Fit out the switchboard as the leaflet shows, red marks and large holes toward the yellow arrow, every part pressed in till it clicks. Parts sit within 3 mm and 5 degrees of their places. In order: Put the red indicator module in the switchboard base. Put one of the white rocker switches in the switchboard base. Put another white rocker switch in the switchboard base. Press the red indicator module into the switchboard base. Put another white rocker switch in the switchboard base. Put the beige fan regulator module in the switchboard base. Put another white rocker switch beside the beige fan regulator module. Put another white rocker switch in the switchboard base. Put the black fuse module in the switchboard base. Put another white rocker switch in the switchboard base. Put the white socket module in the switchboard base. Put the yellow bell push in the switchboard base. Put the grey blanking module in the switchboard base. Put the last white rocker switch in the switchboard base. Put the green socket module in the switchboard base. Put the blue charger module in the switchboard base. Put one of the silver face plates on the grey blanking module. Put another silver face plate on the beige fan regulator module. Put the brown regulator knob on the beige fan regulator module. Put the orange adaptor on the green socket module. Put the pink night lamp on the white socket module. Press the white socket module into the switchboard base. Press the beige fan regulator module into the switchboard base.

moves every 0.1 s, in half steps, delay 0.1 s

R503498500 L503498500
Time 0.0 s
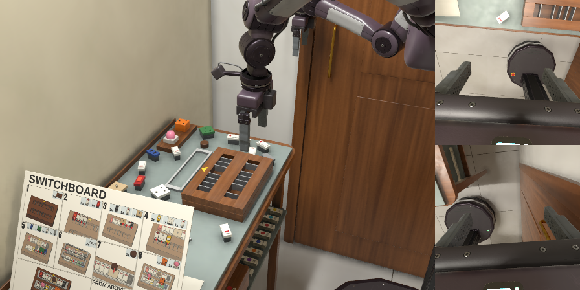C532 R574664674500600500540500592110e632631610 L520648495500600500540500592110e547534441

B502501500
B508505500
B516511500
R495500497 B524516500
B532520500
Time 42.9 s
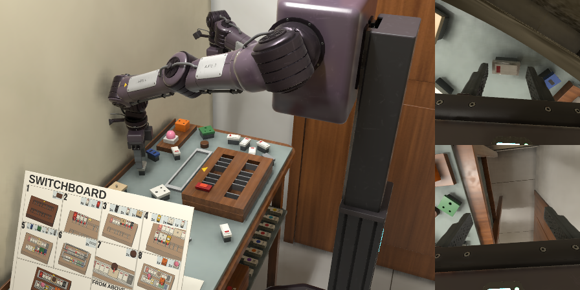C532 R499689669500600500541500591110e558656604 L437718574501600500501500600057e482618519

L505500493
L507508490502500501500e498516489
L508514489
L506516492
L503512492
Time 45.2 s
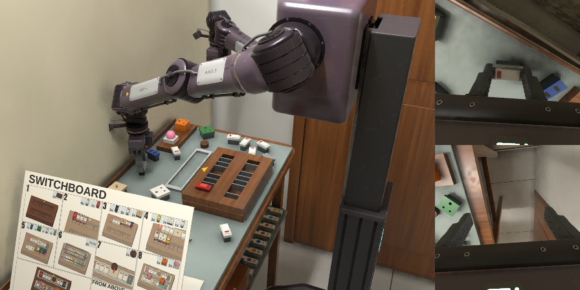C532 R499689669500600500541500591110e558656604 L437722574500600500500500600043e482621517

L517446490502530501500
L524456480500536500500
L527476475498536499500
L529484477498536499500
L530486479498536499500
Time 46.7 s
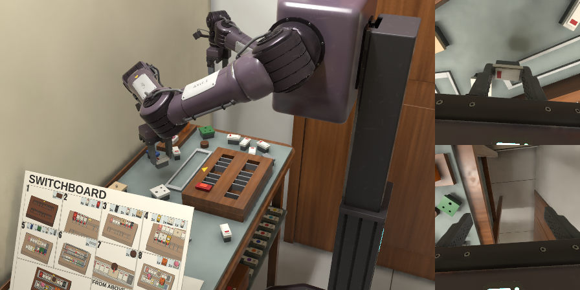C532 R499689669500600500541500591110e558655604 L456708561500600500584500554043e469628490

L530492475500536500500e487488481
L531492473500536500500e485480480
L530492475500536500500e484478481
L530494475498536499500e484478484
L530496475498536499500e485476487
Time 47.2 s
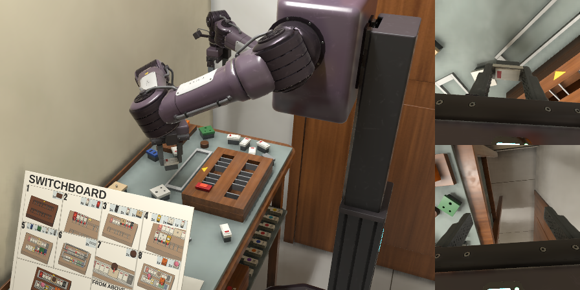C532 R499689669500600500541500591110e558655604 L464706555500600500598500522043e465623483

L532494476500534500500e485474487
L530492475500534500500e485472487
L529492477501536498500e485470490
L532492476501536498500e487468493
L539494476500536500500e488468496
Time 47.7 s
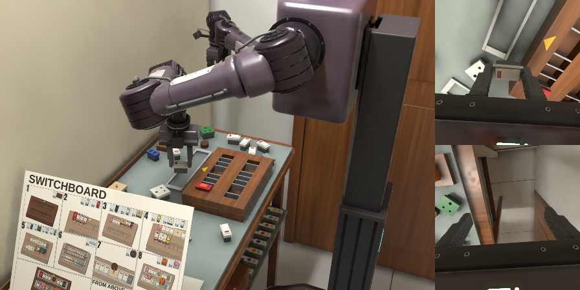C532 R499689669500600500541500591110e558655604 L472705549500600500599500488043e461615479

L559498469500534500500e487464501
L578506460498532499500e492472501
L575510460498526499500
L561510470500520500500
L534506483500512500500
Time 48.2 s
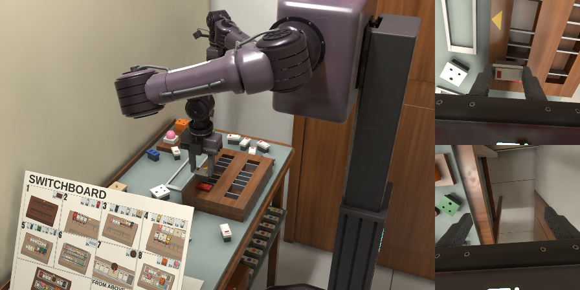C532 R499689669500600500541500591110e558655604 L490707540500600500592500461043e460611479

R500498497
hold
hold
hold
hold
L500500497
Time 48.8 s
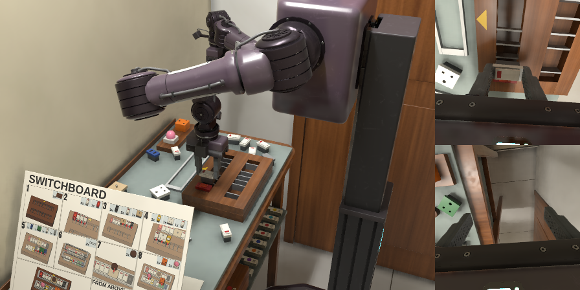C532 R499689669500600500541500591110e558655604 L491707540500600499592500460043e460612479

L496502495503498500500
L496504495
L498506496
L500508497
L502508497
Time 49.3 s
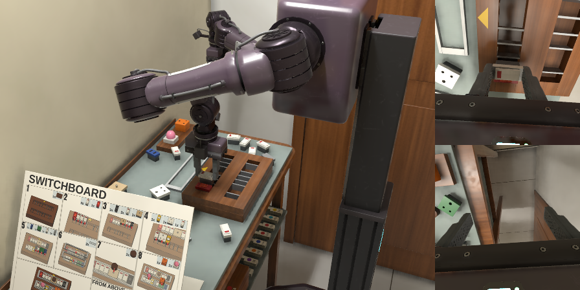C532 R499689669500600500541500591110e558655604 L490708540500600501592500460043e460612477

L502506497
hold
hold
hold
L501500498
L501502498
